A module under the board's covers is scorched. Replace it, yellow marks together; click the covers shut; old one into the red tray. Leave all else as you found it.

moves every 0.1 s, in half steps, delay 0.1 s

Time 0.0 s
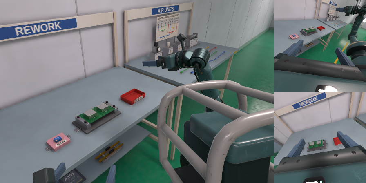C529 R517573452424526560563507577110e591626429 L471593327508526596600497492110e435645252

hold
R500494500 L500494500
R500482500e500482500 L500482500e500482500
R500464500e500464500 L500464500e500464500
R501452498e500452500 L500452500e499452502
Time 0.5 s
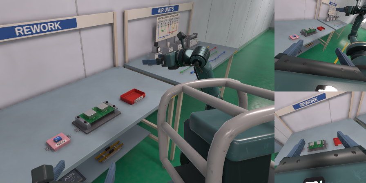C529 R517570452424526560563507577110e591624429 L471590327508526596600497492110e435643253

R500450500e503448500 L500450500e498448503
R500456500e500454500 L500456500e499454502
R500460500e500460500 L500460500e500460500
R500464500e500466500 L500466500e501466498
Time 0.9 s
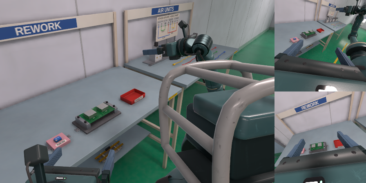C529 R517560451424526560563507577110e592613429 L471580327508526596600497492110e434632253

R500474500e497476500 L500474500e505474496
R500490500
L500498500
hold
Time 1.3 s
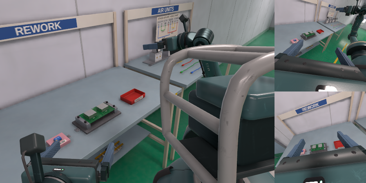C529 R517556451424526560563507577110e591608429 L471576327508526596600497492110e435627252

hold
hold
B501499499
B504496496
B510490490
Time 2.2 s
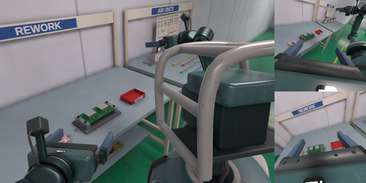C529 R521556461427526563567507574110e594608436 L469575339513526596599497488110e430627266

B535466466
B536465464
B536464464
B537464464
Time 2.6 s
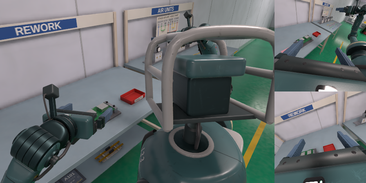C529 R531556483434526570574507567110e601608450 L467576366522526594597497478110e420627298

B535466466
B532469469
B527473473
B522478478
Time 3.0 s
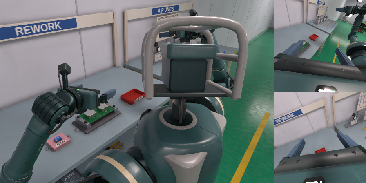C529 R543556504441526577580507559110e609608464 L467576394532526591595497468110e414627331

B516484484
B510491490
hold
hold
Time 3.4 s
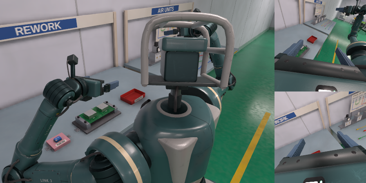C529 R550556514445526579583507555110e614608470 L469576408537526589593497463110e413627348

hold
hold
hold
hold
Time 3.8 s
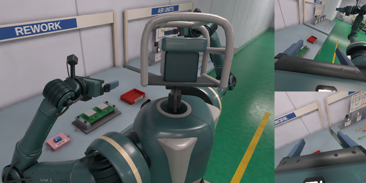C529 R550556513445526580583507555110e614608470 L469575408537526589593497463110e412627348

L498502503500500500497
L488516519496502502500
L478532536493506502492
L470550550491510506500
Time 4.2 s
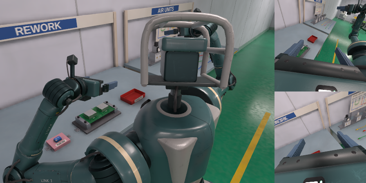C529 R550556513445526580583507555110e614608470 L467578411537528588592497462103e413628348

L467562558488510506493
L471572558487512508500
L475576556486514509493
L475576554486514509500e517528508
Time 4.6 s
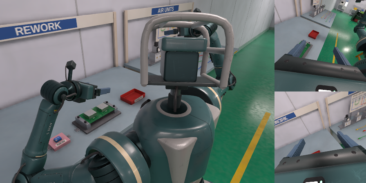C529 R550556513445526580583507555110e614608470 L460592423543537582589498454089e416637347

L469574554486512509494e516522512
L465574556486512509500
L462570557487512510496
L461572556487512510500
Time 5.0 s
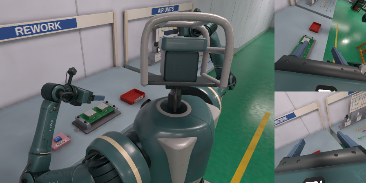C529 R550556513445526580583507555110e614608470 L453608435548549573584498446077e420641349

L461570556487512510500
L458568556487512510500
L456568555489512512500
L460566550490512510500
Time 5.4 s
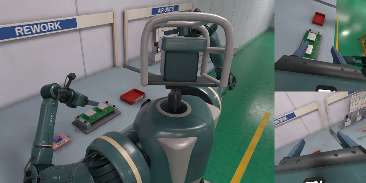C529 R550556513445526580583507555110e614608470 L444624447550559563579499438076e421640354

L464562545491510508500
L474548531494506508500e511498526
L486536519496502505500
L494522508
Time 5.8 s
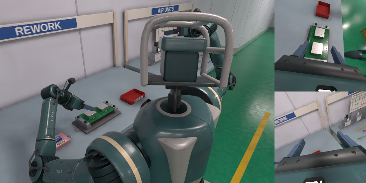C529 R550556513445526580583507555110e614608470 L437636456550566556574500433076e423638361

L499510502
hold
L500500500
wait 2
L505512506500498500489
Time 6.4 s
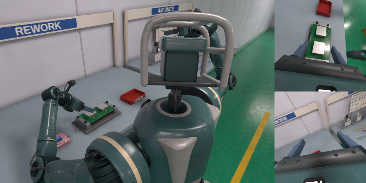C529 R550556513445526580583507555110e614608470 L437638456550566556575500434076e423639361

L512526514500496500483
L512536514
L507538510502498501500
L504534505
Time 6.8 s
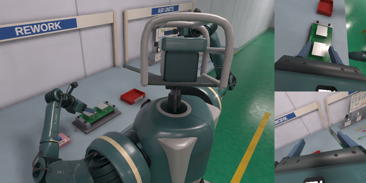C529 R550556513445526580583507555110e614608470 L438643458549566557576500435059e425642361

L502522501
L500512500
hold
hold
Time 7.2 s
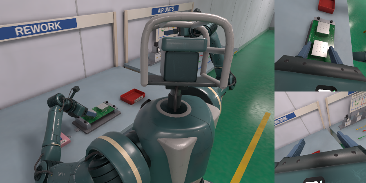C529 R550556513445526580583507555110e614608470 L439648459548566558576501435059e426644360

L500500500500500500460
L500500500500500500460
L500500500500500500460
L499500502500500500460
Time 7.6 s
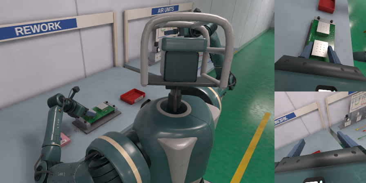C529 R550556513445526580583507555110e614608470 L439648459548566558576501435047e426644360

L500500500500500500490
L500500500500500500490
L500500500500500500490
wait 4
L500494500
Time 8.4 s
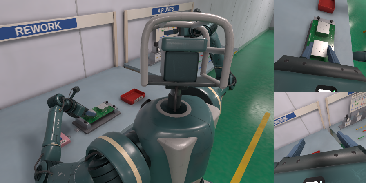C529 R550556513445526580583507555110e614608470 L439648459548566558576501435046e426644360

L500486500
L498476499
L497468498
L488468489
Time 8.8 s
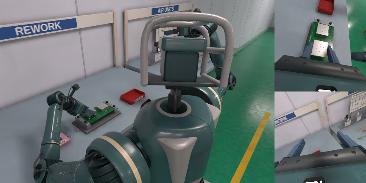C529 R550556513445526580583507555110e614608470 L439644459548566558576501435046e425643361

L480470477
L468478463
L462486454
L462492454
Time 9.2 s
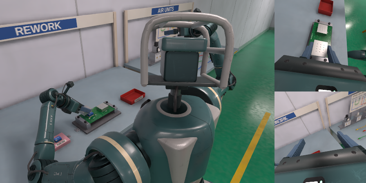C529 R550556513445526580583507555110e614608470 L433639453548566558576501435046e422640358

L468494463
L483498480
hold
hold
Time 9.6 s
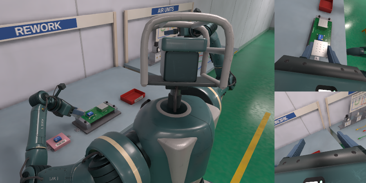C529 R550556513445526580583507555110e614608470 L428638446548566558576501435046e419640352

hold
L512502514
L524506531e514506528
L536510542
L542514547
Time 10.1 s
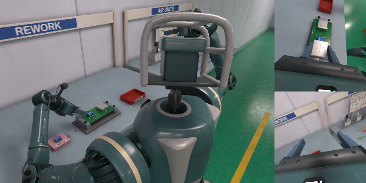C529 R550556513445526580583507555110e614608470 L431638450548566558576501435046e421640355

L536518542
L526524532
L514526518
L508524506
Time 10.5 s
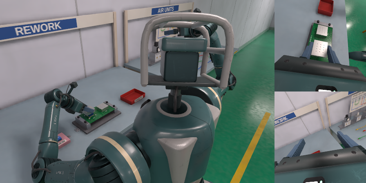C529 R550556513445526580583507555110e614608470 L438642458548566557576501435046e424641361

L502520501
L500516500
L498514499
L500514500
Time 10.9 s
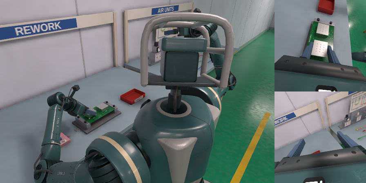C529 R550556513445526580583507555110e614608470 L439647459548566558576501435046e426643361

L500514500
L500518500
L500522500
L500528500
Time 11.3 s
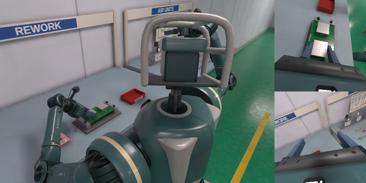C529 R550556513445526580583507555110e614608470 L439648459548565558576501435046e426644360

hold
hold
L499516502
L499506502
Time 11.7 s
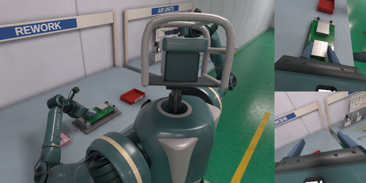C529 R551556513445526580583507555110e614608470 L439648459549564559576502435046e426644360

L499500502
L499494502
L499492502
hold
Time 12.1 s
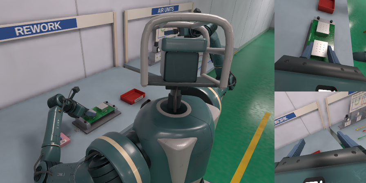C529 R550556513445526580583507555110e614608470 L439648459548566558576501435046e426644360

hold
L499494502500500500515
L499496502
hold
hold
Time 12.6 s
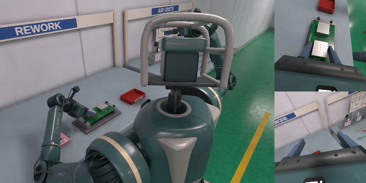C529 R550556513445526580583507555110e614608470 L439648459548566558576501435057e425644360

hold
L502496501
L505482504
L512468511
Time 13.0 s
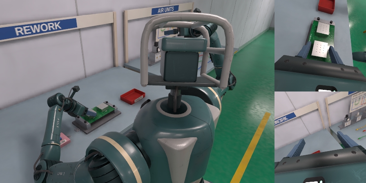C529 R550556513445526580583507555110e614608470 L439647459548566558576501435061e425643360

L526458529
L541456546501502498503e517476553
L551464556501504498500e527478558
L551474556501504498500
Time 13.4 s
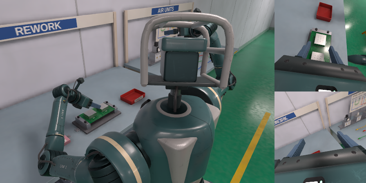C529 R550556513445526580583507555110e614608470 L445638467550565557575500434064e427639368

L539490542
L524504525501500498500
L509508512
L502506504
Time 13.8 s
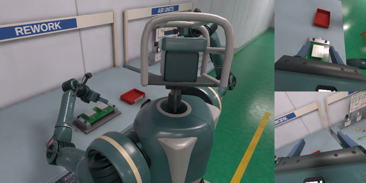C529 R550556513445526580583507555110e614608470 L453637475551564557575500433064e431636376

hold
hold
hold
L500516500500498500497
L499532502500496500496
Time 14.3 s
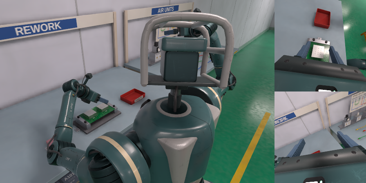C529 R550556513445526580583507555110e614608470 L453637475551564557575500434064e432636376

L499540502500496500500
L500540500
L500534500
L500524500
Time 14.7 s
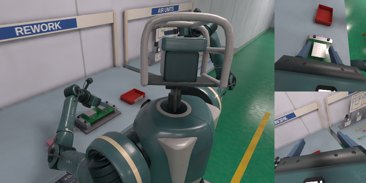C529 R550556513445526580583507555110e614608470 L453645475550564558576500435060e433640374

L500512500
hold
hold
L500500500502498501460
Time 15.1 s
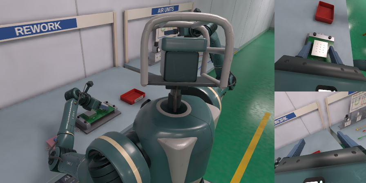C529 R550556513445526580583507555110e614608470 L452648475550564558576500435060e433641373

L500500500502498501460
L500500500500500500460
L499500502500500500460
L499500502500500500490
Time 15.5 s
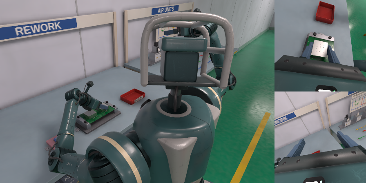C529 R550556513445526580583507555110e614608470 L453648475549564559577501436046e433642373

L499500502500500500490
L500500500500500500490
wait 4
L499494502
L499486502
L498472499
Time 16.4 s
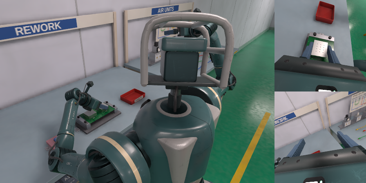C529 R550556513445526580583507555110e614608470 L452648475549564559577501436046e433642373

L497466498
L488466489
L480470477
L469478462e482502477
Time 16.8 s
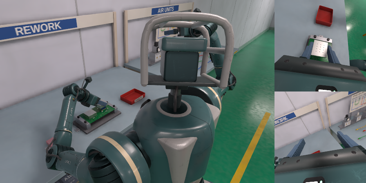C529 R550556513445526580583507555110e614608470 L451641473549564559577501436046e431639374

L461488453e481508466
L461494456e481508466
L469496464
L484498478
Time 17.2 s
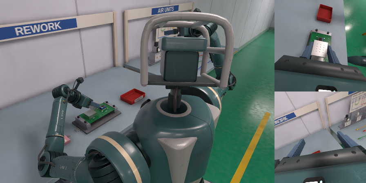C529 R550556513445526580583507555110e614608470 L443638464549564559577501436046e427640367

hold
L500500500
hold
R498504499500498500496 L496500502
R489528494498492499500 L471502506500494500500
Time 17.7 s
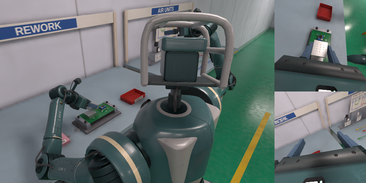C529 R550556513445526580583507555110e614608470 L442638462549564559577501436046e426640365

R477556490497484498490 L442506514500490500500
R465582486495474494500 L416512519500486500500
R456594482495470494493 L403520522500482500500
R447600477495466494500 L400534523499480502500
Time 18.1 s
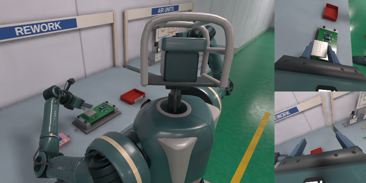C529 R546566511437529572577506564100e612618470 L431639465545564562580501441046e424637365

R442598477493466492493 L409550521499480502500
R436594475494464491500 L418560519500482500500
R433590472496464492493 L431562515500484500500
R430586470496464492500 L453552512502488501500
